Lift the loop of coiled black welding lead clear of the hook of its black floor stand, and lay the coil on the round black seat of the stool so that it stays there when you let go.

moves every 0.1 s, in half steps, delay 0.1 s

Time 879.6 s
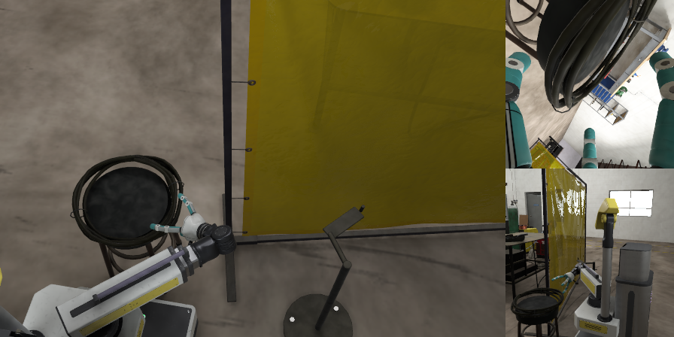C558 R444927465427546551462411527142t500418646i571541646m429541646e467899420

R500446500e501454499
R500448500e499454499
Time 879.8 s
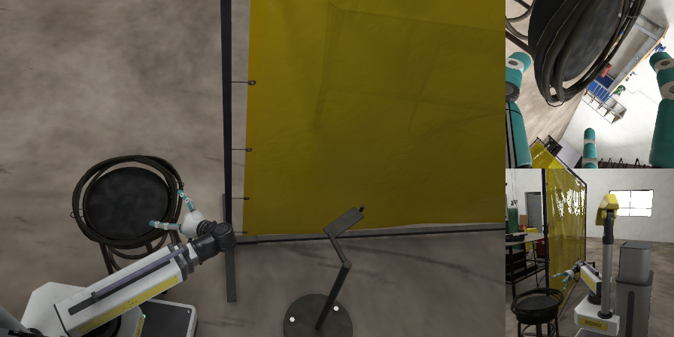C558 R444920465427545551463411526142t500418646i571541646m429541646e468894420

R500448500e499454499
R500448500e500454497
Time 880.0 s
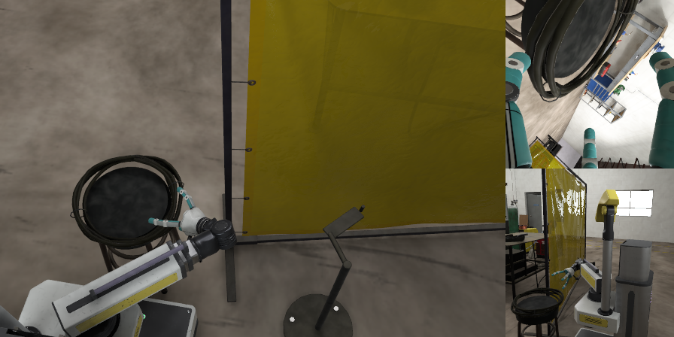C558 R444915465427545551463411526142t500418646i571541646m429541646e468889420

R500446500e500454497
R500448500e499454499
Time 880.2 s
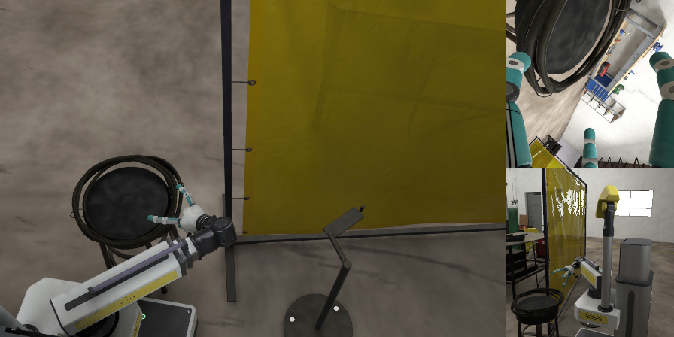C558 R444910465427545551464411526142t500418646i571541646m429541646e468884420

R500456500e497454500
R500470500e496462501
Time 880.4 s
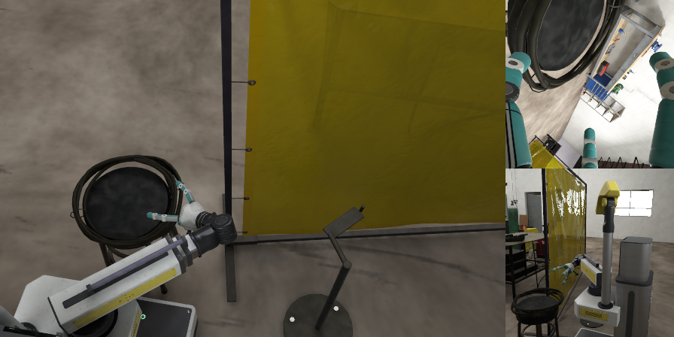C558 R444905465427545551464411526142t500418646i571541646m429541646e468879420

hold
hold
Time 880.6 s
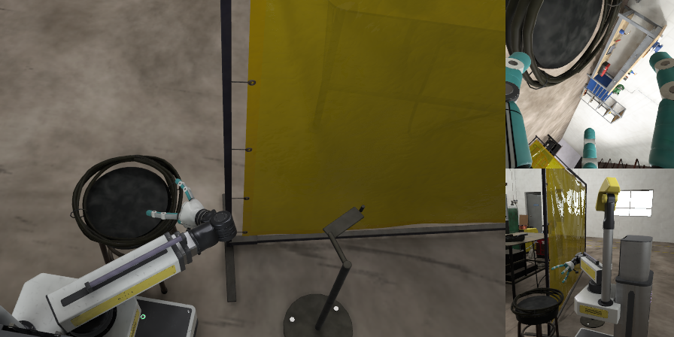C558 R444903465427546551463411527142t500418646i571541646m429541646e467874420

hold
hold
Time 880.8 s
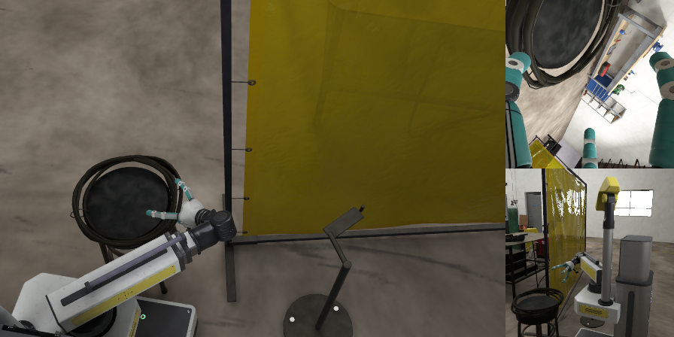C558 R444903465427546551462411527142t500418646i571541646m429541646e467874420

hold
hold
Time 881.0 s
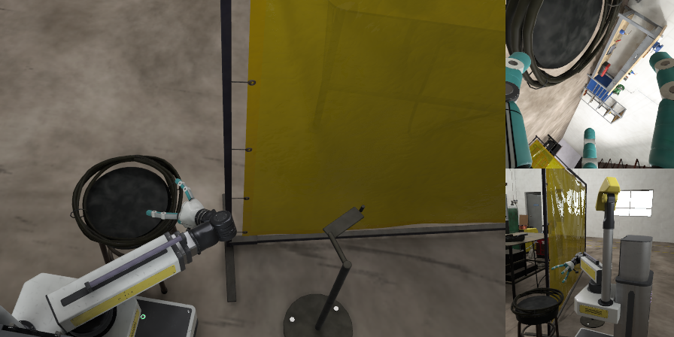C558 R444903465427546551462411527142t500418646i571541646m429541646e467874420

hold
hold
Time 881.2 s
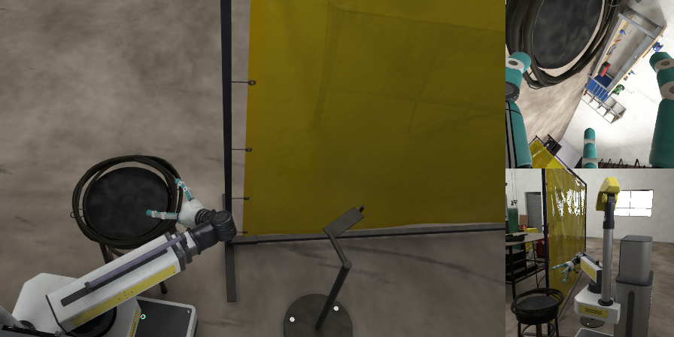C558 R444903465427546551462411527142t500418646i571541646m429541646e467874420

hold
hold
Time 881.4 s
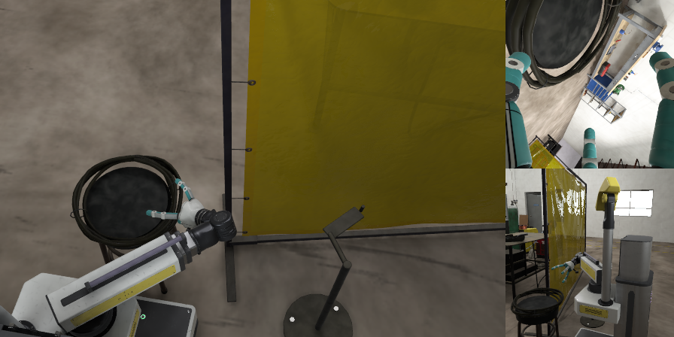C558 R444903465427546551462411527142t500418646i571541646m429541646e467874420

done
